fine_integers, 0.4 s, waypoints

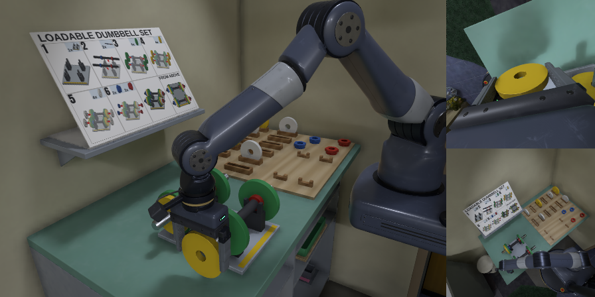R 367 472 83, 0 0 -100, 100 0 0, 101. Base. Camera 29 863 517, 53 -76 -37, -83 -56 -3
36668,47216,8273,-22232,-22155,-42,10129,0,0,0

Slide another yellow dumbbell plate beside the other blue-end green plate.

36622,46819,8829,-22238,-22162,-34,9242,0,8,4
